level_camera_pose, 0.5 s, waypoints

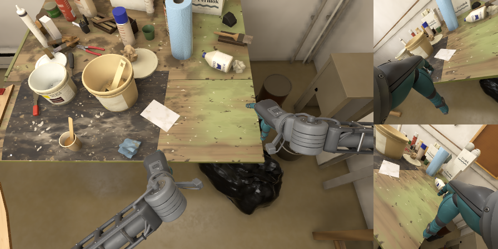R 203 649 342, -7 98 20, -33 -21 92, 72, tips 15 -13 123, 15 106 124, 6 43 74, -10 40 66. L -99 688 195, -3 100 9, 41 10 -90, 72, tips 15 13 123, 16 -106 123, 6 -43 74, -10 -40 66. Base. Camera 1587, -3 89 46, 100 4 0
R551662335493598520467479592072t500500500i500500500m500500500r500500500 L475672299497600509541510410072t500500500i500500500m500500500r500500500 B500500500

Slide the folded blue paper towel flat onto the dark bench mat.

Rr500500499 L463672308499600501532502405046t500484502i499524502
